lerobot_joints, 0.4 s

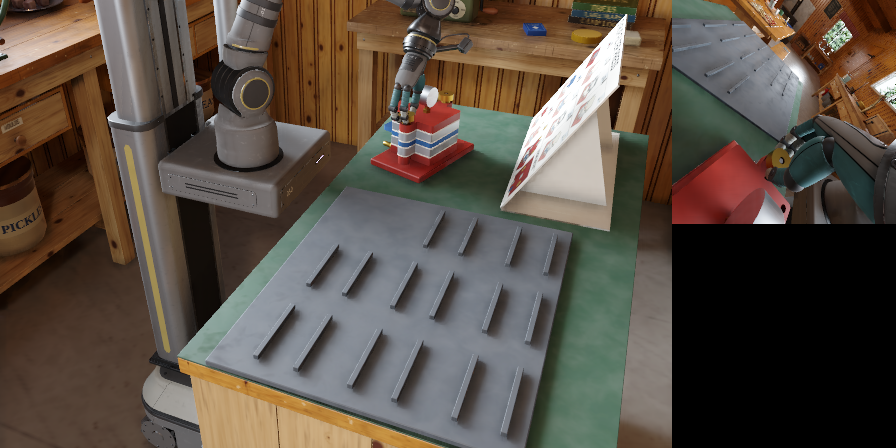R joints -58 13 -37 103 -23 88 128, 396 50 122, 0 -1 -100, -23 -97 0, 22, tips 12 21 104, 18 56 105, 3 57 105. Torso joints 489. Base. Camera 728 -1112 657, -32 77 -55, 92 38 -1
{"j1.pos": -57.7, "j2.pos": 13.0, "j3.pos": -37.3, "j4.pos": 102.8, "j5.pos": -22.9, "j6.pos": 88.5, "j7.pos": 127.9, "grip.pos": 27, "thumb_x.pos": 12.5, "thumb_y.pos": 21.3, "thumb_z.pos": 104.3, "index_x.pos": 18.1, "index_y.pos": 55.6, "index_z.pos": 105.1, "middle_x.pos": 2.7, "middle_y.pos": 56.5, "middle_z.pos": 105.3, "t1.pos": 489.4, "forward.pos": 0.0, "left.pos": 0.0, "turn_left.pos": 0.0}

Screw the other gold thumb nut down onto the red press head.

{"j1.pos": -57.6, "j2.pos": 13.3, "j3.pos": -37.3, "j4.pos": 102.3, "j5.pos": -22.3, "j6.pos": 89.2, "j7.pos": 128.5, "grip.pos": 9, "thumb_x.pos": 19.8, "thumb_y.pos": 50.1, "thumb_z.pos": 93.3, "index_x.pos": 16.6, "index_y.pos": 36.5, "index_z.pos": 97.4, "middle_x.pos": 3.3, "middle_y.pos": 44.6, "middle_z.pos": 100.5, "t1.pos": 489.4, "forward.pos": 0.0, "left.pos": 0.1, "turn_left.pos": 0.0}
